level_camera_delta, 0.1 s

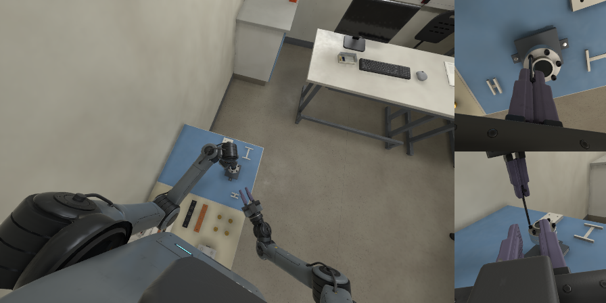R 88 832 68, -41 0 91, 91 0 41, 24. L 8 821 209, 0 100 0, 73 0 69, 4. Base. Camera 1013, 0 94 33, 100 0 0

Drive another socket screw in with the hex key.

R500500500 L500500499500448500496 B500500500
